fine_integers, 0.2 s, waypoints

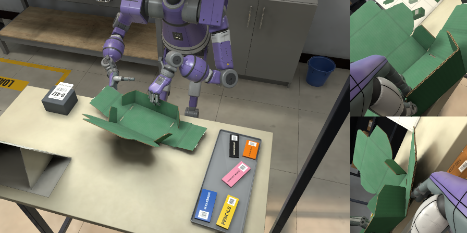R 353 -181 834, 24 97 8, 93 -21 -30, 96, tips 15 -13 123, 20 106 124, 4 106 125, -13 107 121. L 426 -4 856, 15 -4 -99, -90 40 -16, 0, tips 15 -40 123, 21 -53 125, 4 -51 125, -12 -48 121. Base. Camera 1414 398 1916, -64 -20 -74, -28 96 -2
35268,-18141,83389,-14120,-7930,-12003,9600,1496,-1253,12289,1961,10599,12402,358,10610,12523,-1282,10714,12134,42649,-372,85647,-16519,25435,-1825,0,1503,-4033,12343,2066,-5330,12506,360,-5138,12457,-1223,-4782,12097,0,0,0

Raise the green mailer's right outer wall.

36024,-17433,84858,-14077,-8475,-12130,9600,1497,-1267,12311,2126,10646,12426,362,10594,12525,-1278,10702,12137,42636,-325,85371,-16541,25457,-1751,0,1370,-6831,10946,1928,-3291,11478,438,-4770,12286,-1127,-4302,11852,3,-2,0
